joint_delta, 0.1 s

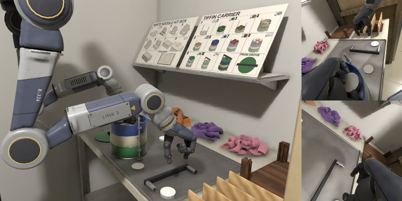R joints 7 -8 6 110 7 -65 -9, 418 -256 903, 0 2 -100, 100 -8 0, 29, tips 15 17 124, 15 77 126, 6 44 74, -10 40 66, -21 39 59. L joints -17 3 1 103 30 -81 -25, 369 8 926, -22 -16 -96, -67 74 3, 27, tips 17 -19 106, 17 -77 107, 7 -45 65, -10 -41 58, -22 -41 52. Torso joints 704. Base. Camera -9 -741 1240, 54 81 -23, 83 -55 0

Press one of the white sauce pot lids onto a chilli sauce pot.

R465452418531372525709499t500500500i500499500m500500499r500500500l500500500 L500500500499499500500504t499503501i499497502m500500500r500501501l501501501 B500500500
